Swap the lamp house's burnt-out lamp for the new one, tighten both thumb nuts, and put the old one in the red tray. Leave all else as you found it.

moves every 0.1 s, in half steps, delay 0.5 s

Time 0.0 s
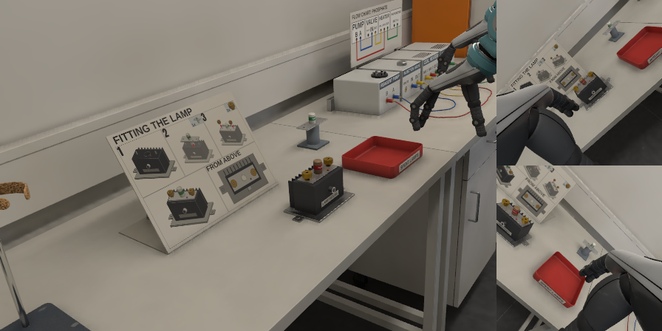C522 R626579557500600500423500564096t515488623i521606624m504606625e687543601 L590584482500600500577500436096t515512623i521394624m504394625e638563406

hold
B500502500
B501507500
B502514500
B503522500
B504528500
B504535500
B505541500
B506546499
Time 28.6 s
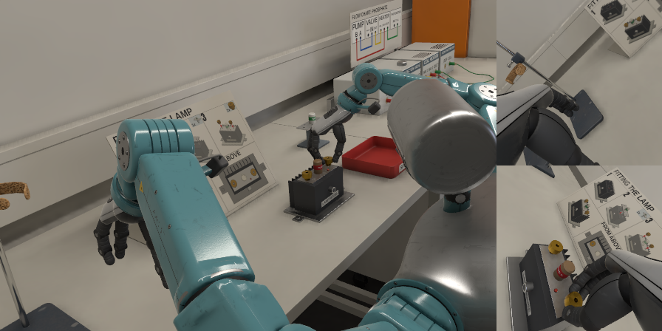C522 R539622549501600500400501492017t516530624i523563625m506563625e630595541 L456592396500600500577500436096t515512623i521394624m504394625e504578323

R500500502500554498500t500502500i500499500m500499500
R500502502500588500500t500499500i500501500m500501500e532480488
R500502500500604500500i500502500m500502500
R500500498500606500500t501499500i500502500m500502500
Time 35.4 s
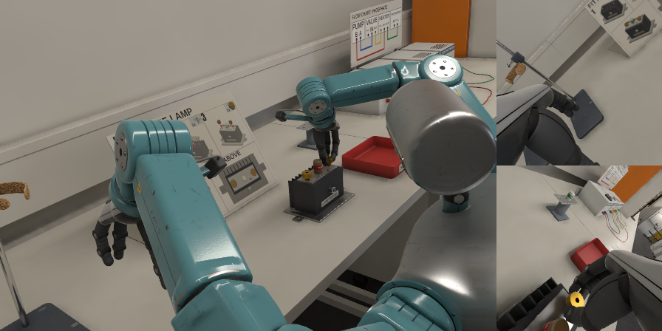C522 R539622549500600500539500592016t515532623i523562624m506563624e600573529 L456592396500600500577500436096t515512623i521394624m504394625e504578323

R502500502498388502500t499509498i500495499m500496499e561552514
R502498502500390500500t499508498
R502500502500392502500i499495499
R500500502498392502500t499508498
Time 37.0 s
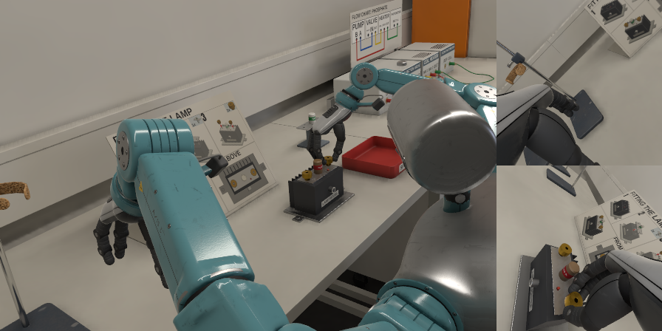C522 R539622549500600500402500482016t515531624i524562625m506563625e628595541 L456592396500600500577500436096t515512623i521394624m504394625e504578323

R498500500500612500500m500499500
R498500500500612500500t500501500i501500500m500500501
R498500500500612500500t499500500i501500500m500501501
R496500498500612498500t500499500i500499500m501499500
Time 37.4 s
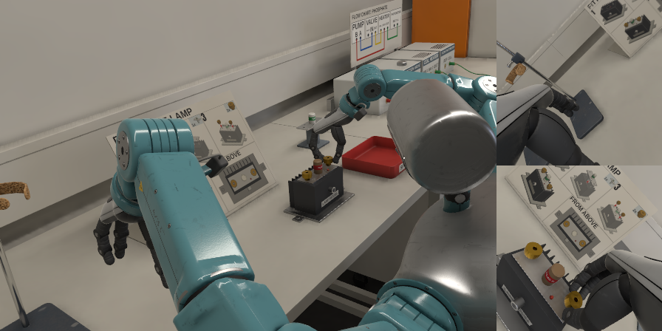C522 R539622549500600500416500554022t515528624i524566625m506565625e632591539 L456592396500600500577500436096t515512623i521394624m504394625e504578323

R496502498500612498500t500503500e397470467
R498502498500606498500t502516496i499493498m500493497e408472460
R500500498500538498500t503531488i498486495m499486494
R500500500500450500500t505536483i498483493m499482491
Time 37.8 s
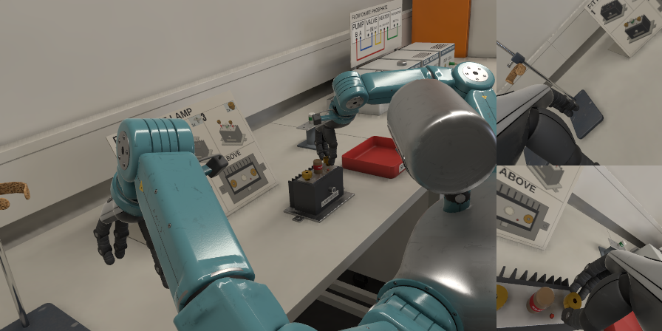C522 R539622549500600499482500598023t515527624i524566625m506566625e619581536 L456592396500600500577500436096t515512623i521394624m504394625e504578323

R502500500500400502500t504531486i498484495m499483493
R502498500500390500500t504529487i497486495m499484493
R502498502500388500500t503527489i497488496m499487495
R502500502500386500500t501521492i498490497m500490496e595550526
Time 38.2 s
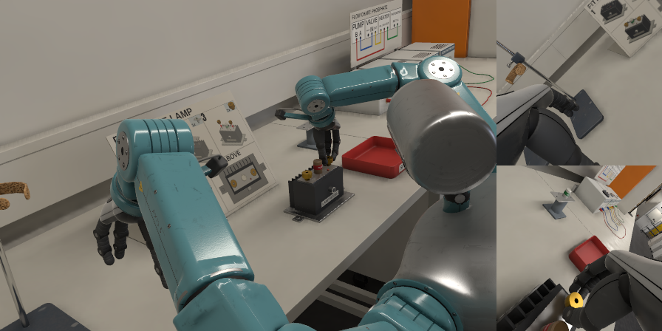C522 R539622549500600500554500584018t515531624i524563625m507564625e599574529 L456592396500600500577500436096t515512623i521394624m504394625e504578323

R502500502500386500500t500515495i499494498m500493498
R502500502500388500500t499510497i499496499m500496499
R500500502498390502500t499506498i499497499m500497499e549546510
R500500502498390502500t498504499i500498500m500498499
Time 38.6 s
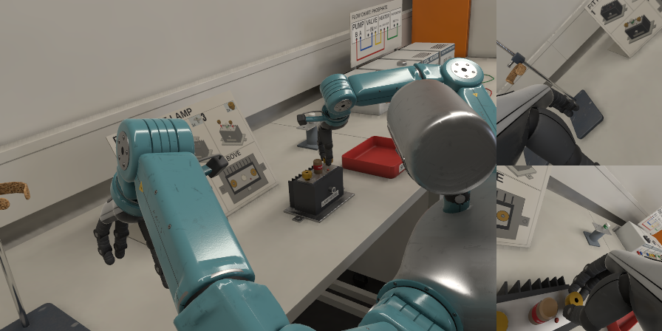C522 R539622549500600500488500599015t516532624i524562625m506563624e612577534 L456592396500600500577500436096t515512623i521394624m504394625e504578323

R500500502500392502500
R500500502500394502500t499509498i499496499m500496498
R500500502500448502500t500505499i499498499m500498499
R500500502500532500500t501500500i500500499m500500501e513494496
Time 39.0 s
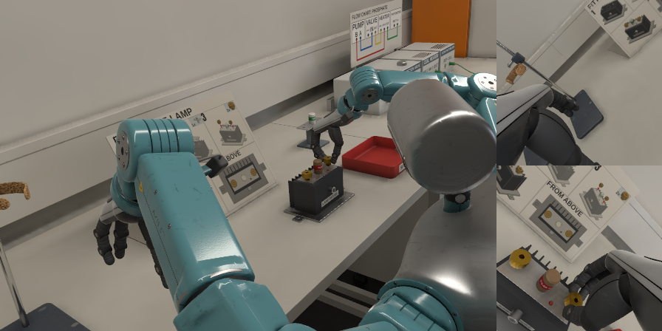C522 R539622549501600500419501558017t516531624i524563625m506563625e629588539 L456592396500600500577500436096t515512623i521394624m504394625e504578323

R500500500500588500500t500499500i500502500m500502501
R500500500500604500500t500498500i500502500m500502500e510468487
R498500500500606500500t500498499i500502500m500502499
R498500500500610502500t500497500i500503500m500503500
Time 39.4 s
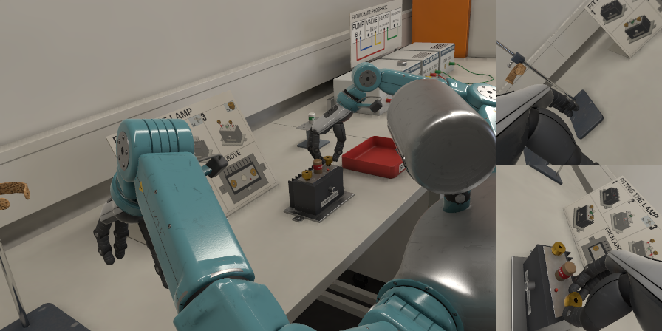C522 R539622549500600500401500488018t516530624i524563625m506563625e630595541 L456592396500600500577500436096t515512623i521394624m504394625e504578323

R498500498500612502500t500499500i500500501m500501500e441446484
R498500500500612500500i500499500
R498498500500612500500i500499500
R498500500500612498500e401456471
